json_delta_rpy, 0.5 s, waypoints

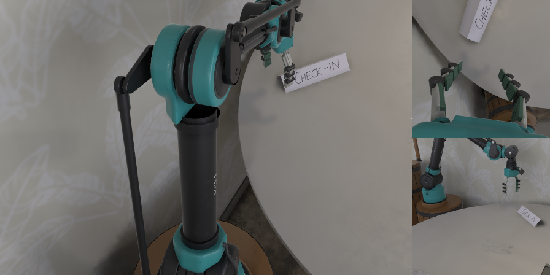R 798 93 878, -1 0 -100, -45 -89 0, 87. Camera 45 -322 1810, 41 41 -81, 53 -83 -16

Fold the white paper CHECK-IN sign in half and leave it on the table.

{"arm": {"position": {"x": 146.0, "y": -39.5, "z": -64.9}, "rotation": {"roll": -0.2, "pitch": -0.6, "yaw": -12.6}, "grip": 0.72}}
